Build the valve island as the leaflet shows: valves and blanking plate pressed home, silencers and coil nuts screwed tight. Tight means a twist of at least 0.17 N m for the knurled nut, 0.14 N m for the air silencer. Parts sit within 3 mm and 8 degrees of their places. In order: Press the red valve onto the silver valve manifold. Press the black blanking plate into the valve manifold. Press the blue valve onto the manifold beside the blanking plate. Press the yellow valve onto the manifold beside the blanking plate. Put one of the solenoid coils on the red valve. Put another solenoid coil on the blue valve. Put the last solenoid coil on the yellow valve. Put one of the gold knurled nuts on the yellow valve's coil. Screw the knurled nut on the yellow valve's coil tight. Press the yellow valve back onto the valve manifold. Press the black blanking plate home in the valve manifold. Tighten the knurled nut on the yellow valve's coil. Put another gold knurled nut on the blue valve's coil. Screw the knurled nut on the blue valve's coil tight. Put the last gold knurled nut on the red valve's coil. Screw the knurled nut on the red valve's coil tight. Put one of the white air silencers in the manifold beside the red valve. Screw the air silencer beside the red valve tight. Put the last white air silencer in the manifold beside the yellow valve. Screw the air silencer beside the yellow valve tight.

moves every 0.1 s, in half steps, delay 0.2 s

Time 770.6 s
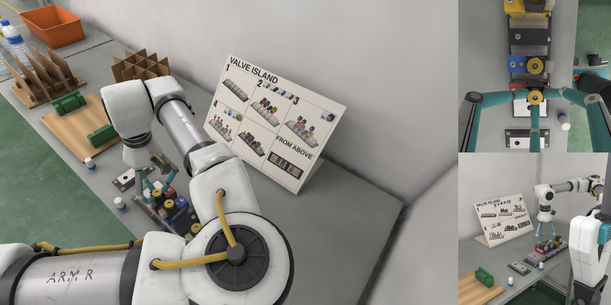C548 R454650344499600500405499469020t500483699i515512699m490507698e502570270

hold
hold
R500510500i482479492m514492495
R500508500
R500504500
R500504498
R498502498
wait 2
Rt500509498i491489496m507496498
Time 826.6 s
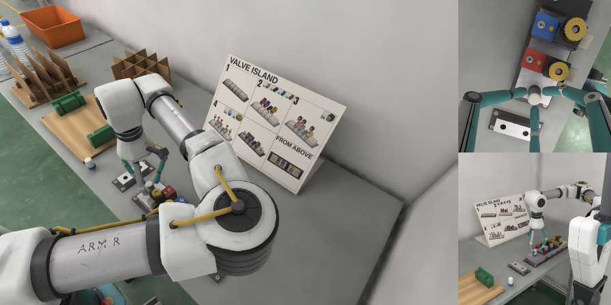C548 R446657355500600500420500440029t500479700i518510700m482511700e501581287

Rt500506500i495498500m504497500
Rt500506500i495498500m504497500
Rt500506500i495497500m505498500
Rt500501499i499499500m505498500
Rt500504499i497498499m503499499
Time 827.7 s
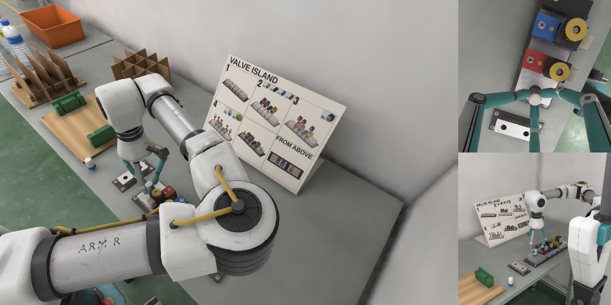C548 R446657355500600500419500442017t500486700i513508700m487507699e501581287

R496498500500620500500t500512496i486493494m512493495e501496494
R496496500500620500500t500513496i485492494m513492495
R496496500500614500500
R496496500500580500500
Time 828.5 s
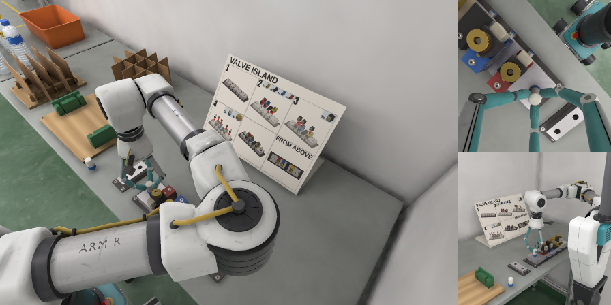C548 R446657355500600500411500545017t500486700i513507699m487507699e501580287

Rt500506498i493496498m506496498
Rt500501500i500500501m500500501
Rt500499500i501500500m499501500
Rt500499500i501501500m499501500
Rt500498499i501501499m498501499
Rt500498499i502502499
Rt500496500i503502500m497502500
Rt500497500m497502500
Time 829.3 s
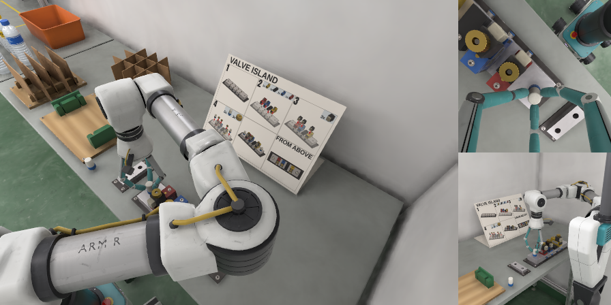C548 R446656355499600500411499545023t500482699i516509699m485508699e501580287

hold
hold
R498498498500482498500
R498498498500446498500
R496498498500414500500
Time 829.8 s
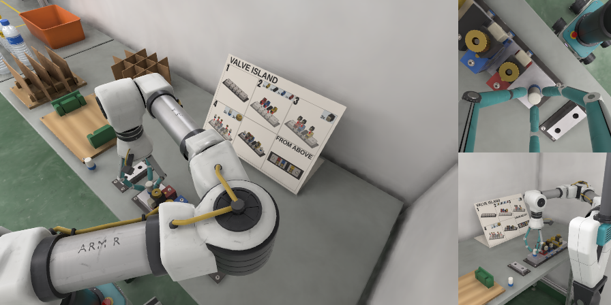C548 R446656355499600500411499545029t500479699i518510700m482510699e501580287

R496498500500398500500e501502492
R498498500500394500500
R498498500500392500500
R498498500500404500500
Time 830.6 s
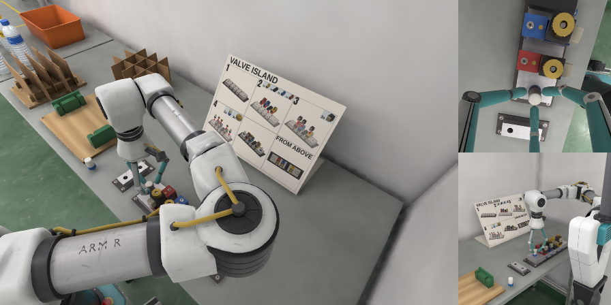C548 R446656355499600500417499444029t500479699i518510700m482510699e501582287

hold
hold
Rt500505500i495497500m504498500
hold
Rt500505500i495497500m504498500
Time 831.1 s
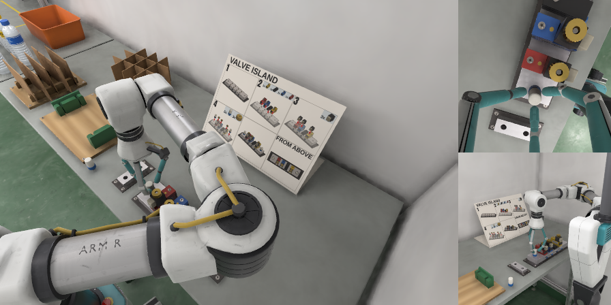C548 R446656355499600500420499440027t500480699i517510700m483510699e501582287

Rt500505500i499500499m504498500
Rt500505500m504498500
R496498500t500502499i495497498m503498499
Rt500505498i489493497m508495497
Rt500507497i487492496m510494496
R496498500500522500500i489494496m509495496e501494494
R496498500500560498500
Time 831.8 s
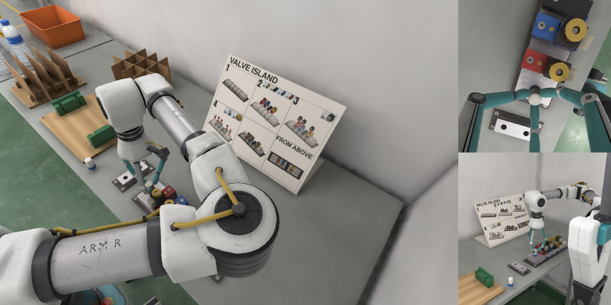C548 R446656355499600500420499440018t500485699i513507699m487508699e501582287

R496498500500596498500i489495496
R498498500500614500500t500508497i488495496
R498498500500620500500m509494497
R498498500500622500500i487495496e501496492
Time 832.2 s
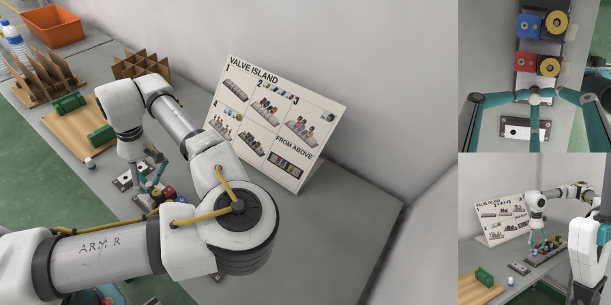C548 R446657355500600500403500475017t500485699i514507699m487508699e501581287

R496496500500600500500i487494496
R496496500500560500500m510493496
hold
hold
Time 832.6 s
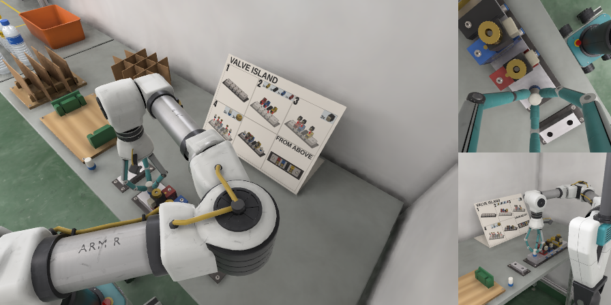C548 R446657355500600500409500541017t500485699i513507700m487508699e501580287

hold
Rt500507498i490496497m508495497
Rt500502499i497499499m503498499
Rt500499500i501500500m499500500
Rt500499500i501501500m499501500
Rt500498500i501501500m498501500
Rt500498500i502501500m498501500
Rt500497500i502501500m498501500
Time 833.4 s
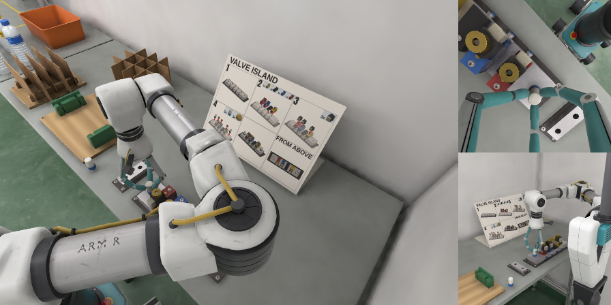C548 R446656355499600500411499545024t500482699i516508700m484509699e501580287

Rt500498500i503502500m498501500
hold
Rt500499500m499501500
R498498500500494498500
R498498500500464498500
R496498500500428500500
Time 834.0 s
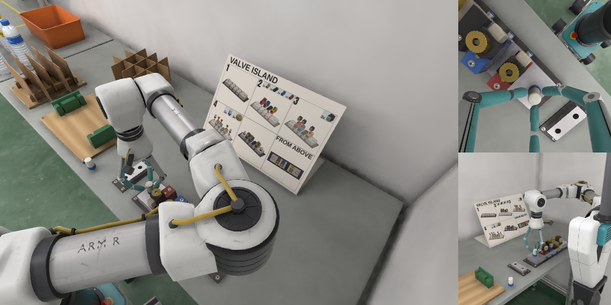C548 R446656355499600500411500545028t500480699i518510700m483510699e501580287

R496498500500404500500
R496498500500394500500
R496498500500392500500e501500490
R496498500500396500500
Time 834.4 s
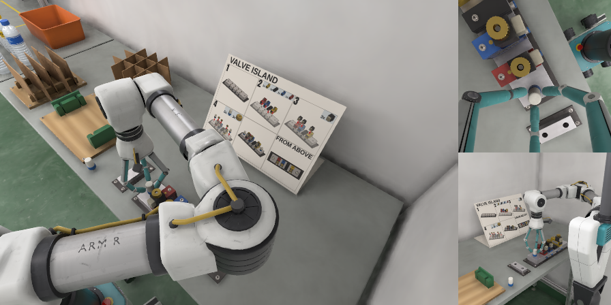C548 R446656355500600500400500504029t500479699i518510700m482510699e501581287

R498498498502416500500
R496500498500440500500
R498498500500468500500
R498498500500486500500
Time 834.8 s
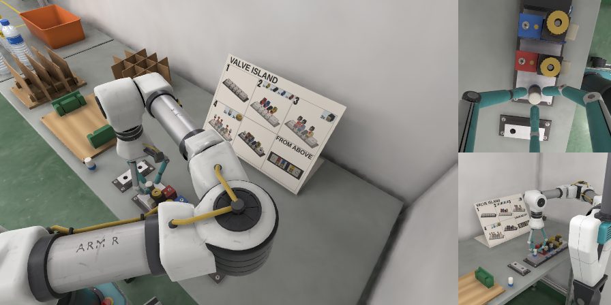C548 R446656355500600500415500448029t500479699i518510700m482510699e501581286

hold
hold
hold
Rt500502500i496499499m502499500
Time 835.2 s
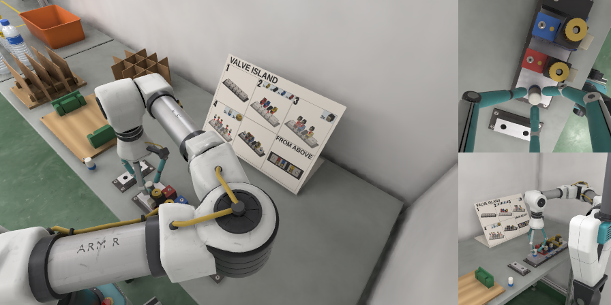C548 R446656355500600500420500439029t500479699i518510700m482510699e501581286

Rt500504500i495497499m504498500
Rm504498500
Rt500504500i496498500m504497500
Rt500504500i501501500m504497500
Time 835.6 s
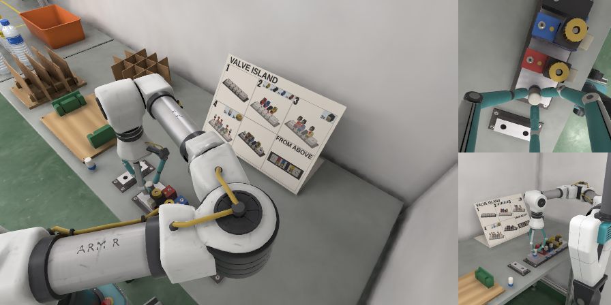C548 R446656355500600500420500440021t500483699i514508699m486509699e501581286

Rt500499500i499500500m501499500
Rt500503499i494497498m506497498
Rt500507498i489494497m510494496
R496498500500508500500t500507498
R496498500500542500500i491495497
R496498500500580500500
R498498500500608500500i490496496
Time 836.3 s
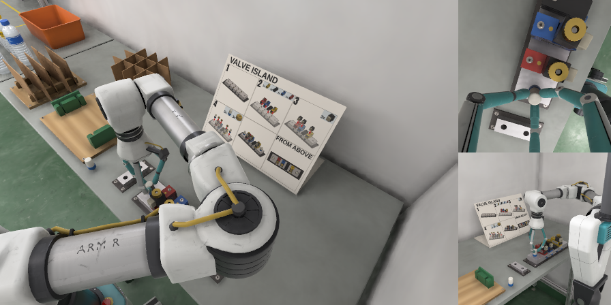C548 R446656355499600500416500446017t500485699i514507699m488508699e501581286

R498498500500618500500i489496496m509493496e502498496
R498498500500620500500
R498496500500614500500
R498496500500580500500t500507497
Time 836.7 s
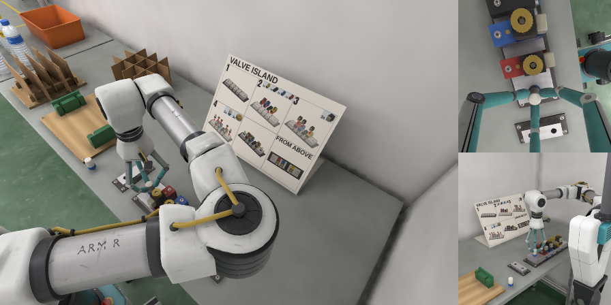C548 R446657355500600500401499511017t500485699i513507699m488508699e501581287

R496496500500542500500i488496496
Rm510492496
Rt500508498
Ri487495496
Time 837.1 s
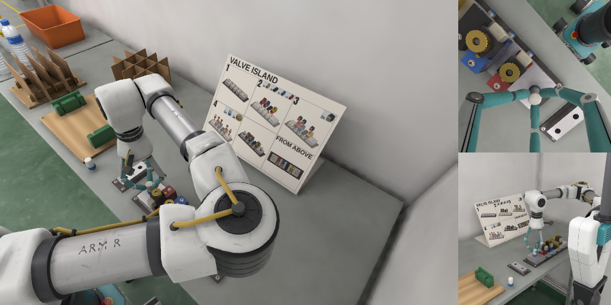C548 R446657355500600500411499546017t500485698i513507699m488508699e501581287

hold
Rm511492495
Rt500509497i487495495
hold
Ri486495495m512492495
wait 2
Rt500505499i493497498m506496498
Rt500501500i500499500m500500501
Rt500499500i501501500m499500500
Rt500498500i501501500m499501500
Ri501501499m498501499
Rt500498500i502501500
Rm498501500
Ri502502500m497501500
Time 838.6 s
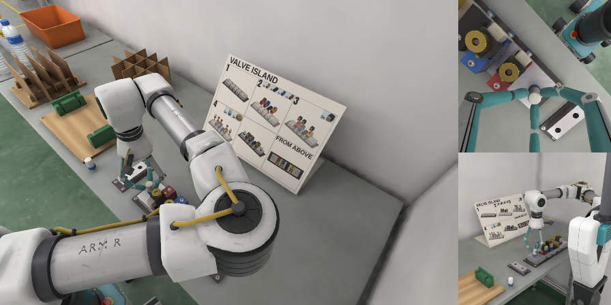C548 R446656355500600501411499545024t500481699i516508699m485509699e501581287

R498498498500480498500t500499500m498501500
R498498498500444498500i501501500m498501500
R498498500500414500500t500499500
R498498500500398500500
R498498500500394500500
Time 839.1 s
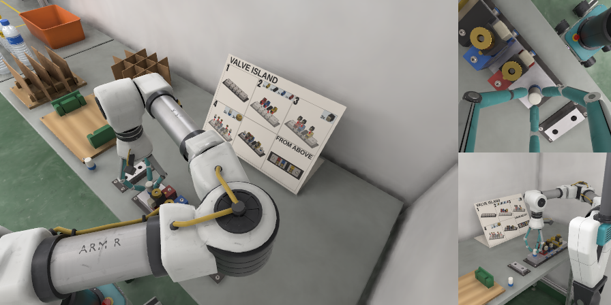C548 R446656355500600500404500527028t500480699i518510699m482510699e501582287

R498498500500392498500e501500494
R498498500500404498500
R498498500500426500500
R498500498500454500500
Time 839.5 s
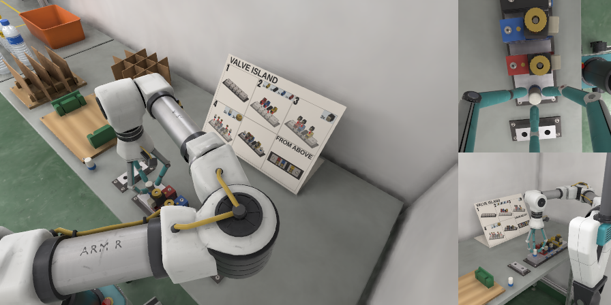C548 R446656355500600500407500464028t500479699i518510699m482510699e501582287

hold
hold
hold
hold
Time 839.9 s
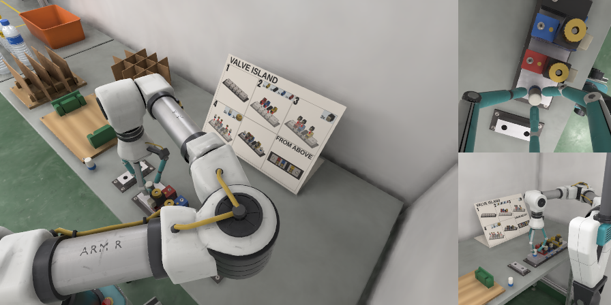C548 R446657355500600500420500440028t500479699i518510699m482510699e502582286

hold
R498498500
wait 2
Rt500504500i496498500m504498500
hold
Rt500504500i496498500m504498500
Rt500504500i496498500m500501500
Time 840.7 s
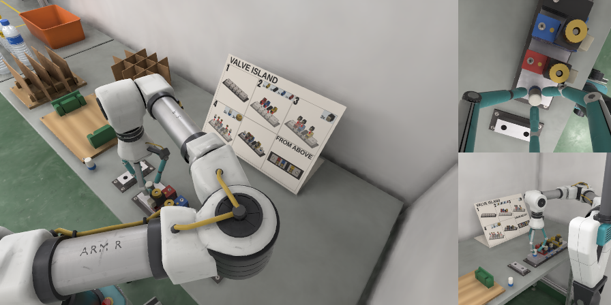C548 R446657355500600500420500440024t500482699i516509699m484509699e502582286

Rt500504500i496498500m500501500
Rt500504500i500501500
R498500500500522500500t500503499i495497498m505497498
R496500500500560500500t500506498i490494496m511493497
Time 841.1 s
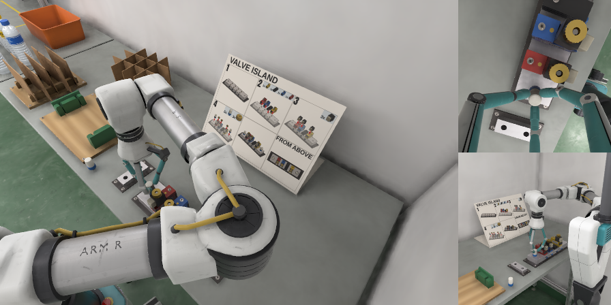C548 R447657355500600500420500440020t500486700i514508700m484510700e502582286

R496500498500596500500t500508497i487492495m512492496e501496494
R496498500500616500500t500506497i489495496m508494497
R498498500500620500500
R498498500500622500500t500506498
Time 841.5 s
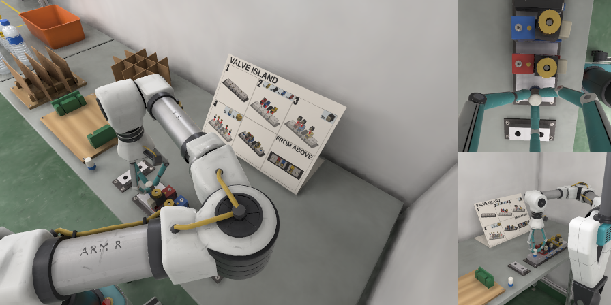C548 R446657355500600500401500484017t500486699i514506699m486509699e502582286

R498498502500598500500
R498498502500560500500
Rt500507498i487495496m508493497
Rt500508498i485495495m509492497
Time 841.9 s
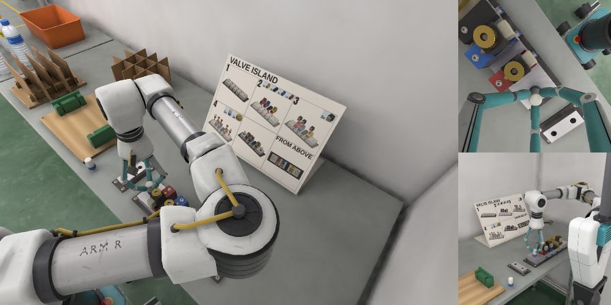C548 R446657355500600500410500543017t500486699i514506699m487509699e502582287

Rt500510497i483494494m510492496
hold
Rt500505498i491497497m505496498
Rt500499500i500499500m499500500
Ri501500500
Rt500498500i501501500m498501500
Rt500498500i501501500m498501500
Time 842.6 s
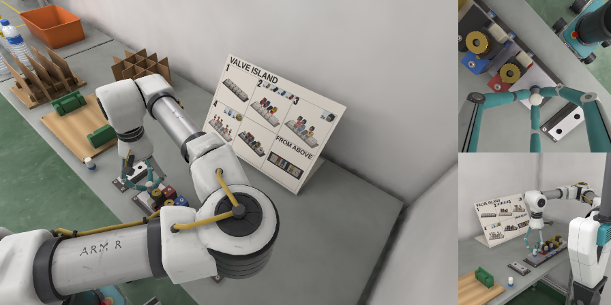C548 R446657355500600500411500545021t500485699i517507700m486509699e502582287

Rt500497500i501502500m497502500
Ri501502500m499501500
hold
R496498498500480500500t500498500m499500500
R496498498500444500500e499496494
R496498498500414500500i500501500
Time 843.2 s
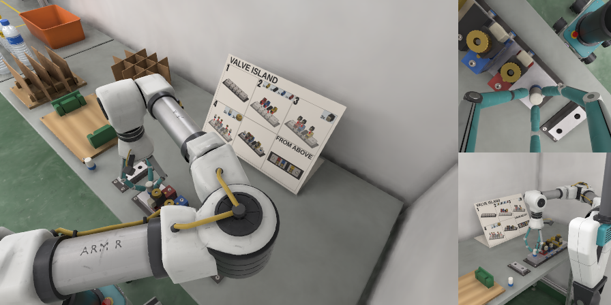C548 R446657355500600500410500543026t500481699i518509700m484511699e502582287

R496498500500398500500t500499501
R496498500500394500500
R498498500500392498500
R496496500500404498500
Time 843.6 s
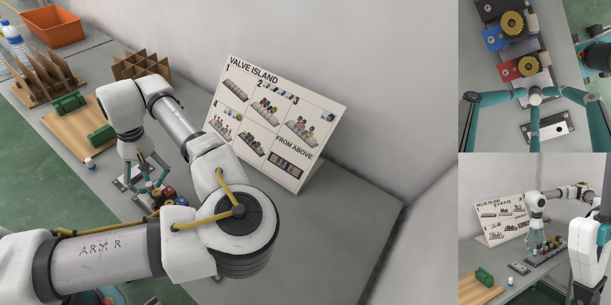C548 R446657355499600500401499487028t500479700i518510700m483511699e502582286

R496496500500426500500e501498494
R496498500500454500500
hold
hold
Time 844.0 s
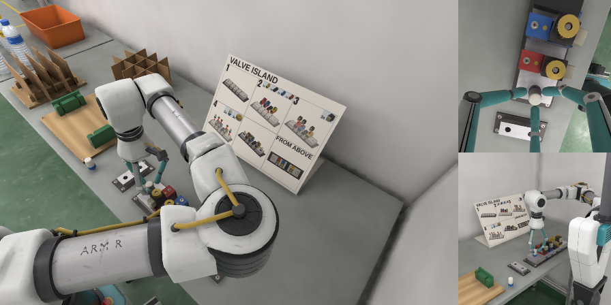C548 R446657355500600500418500442028t500479700i518510700m483511699e502582287

hold
hold
Rt500506500i495497500m503497501
hold
Rt500506500i495497500m504497500
